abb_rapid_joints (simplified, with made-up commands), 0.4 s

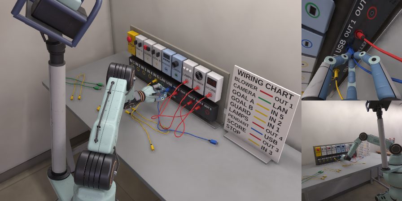R joints -49 54 87 52 -60 149, 569 456 76, 97 10 -23, -22 -2 -97, 8, tips 0 -10 147, 12 8 147, -10 6 147. Torso joints 230. Base. Camera -272 -687 1044, 45 67 -59, 83 -56 -1
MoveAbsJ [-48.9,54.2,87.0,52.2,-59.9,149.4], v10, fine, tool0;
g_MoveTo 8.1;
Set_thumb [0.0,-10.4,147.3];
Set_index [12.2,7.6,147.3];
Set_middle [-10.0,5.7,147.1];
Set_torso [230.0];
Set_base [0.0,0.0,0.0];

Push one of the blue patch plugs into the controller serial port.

MoveAbsJ [-48.6,54.5,86.2,52.1,-59.4,149.1], v10, fine, tool0;
g_MoveTo 0.0;
Set_thumb [0.0,5.5,138.9];
Set_index [-6.9,-4.4,135.1];
Set_middle [9.1,-4.7,134.9];
